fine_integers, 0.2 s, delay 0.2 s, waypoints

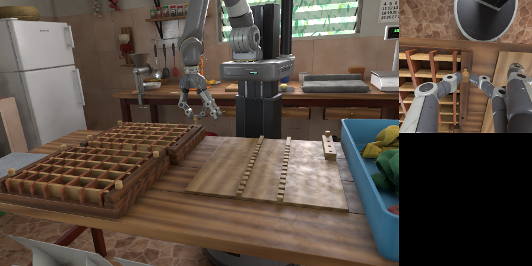R 385 -79 121, -1 1 -100, -27 96 1, 12, tips 0 -18 175, 30 102 174, 0 17 177, -30 96 176. Base. Camera 1355 626 418, -78 -55 -30, -56 82 -6
38518,-7853,12079,4263,-31015,-140,1173,0,-1797,17485,3034,10160,17419,0,1707,17745,-3034,9607,17602,0,0,0

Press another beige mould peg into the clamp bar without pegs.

38576,-7895,10956,4248,-30974,-300,61,0,249,16479,3034,10761,16982,0,-1635,15997,-3034,9573,17618,19,6,3
